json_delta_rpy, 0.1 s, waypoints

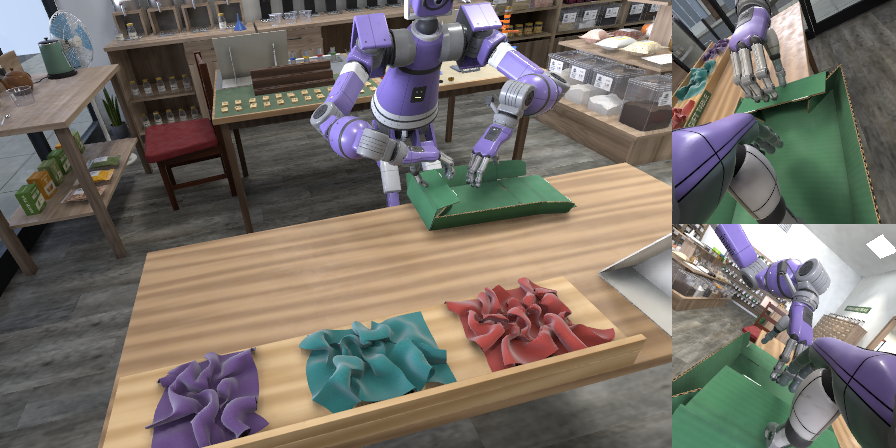R 554 -119 94, 2 44 -90, 3 90 44, 47, tips 16 17 123, 21 79 125, 4 79 125, -12 80 122. L 529 35 79, -9 12 -99, -47 87 15, 96, tips 15 12 123, 21 -105 124, 4 -106 126, -13 -107 122. Base. Camera 1518 -514 658, -82 9 -57, 16 98 -7

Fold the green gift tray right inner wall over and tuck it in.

{"right": {"position": {"x": 0.3, "y": -2.3, "z": -8.6}, "rotation": {"roll": 0.3, "pitch": 0.0, "yaw": 0.0}, "grip": 0.69, "thumb": {"thumb_x": -2.4, "thumb_y": -18.5, "thumb_z": 0.1}, "index": {"index_x": 0.0, "index_y": -0.3, "index_z": 0.1}, "middle": {"middle_x": 0.0, "middle_y": -0.8, "middle_z": 0.0}, "ring": {"ring_x": 0.0, "ring_y": 0.8, "ring_z": 0.0}}, "left": {"position": {"x": -8.5, "y": -1.2, "z": 8.2}, "rotation": {"roll": 1.7, "pitch": 1.2, "yaw": 8.1}, "thumb": {"thumb_x": -0.1, "thumb_y": -1.6, "thumb_z": 0.1}, "index": {"index_x": 0.0, "index_y": -0.1, "index_z": -0.1}, "middle": {"middle_x": -0.2, "middle_y": 1.3, "middle_z": -0.5}}, "base": {"forward": 0.5, "left": 0.0, "turn_left": 0.0}}
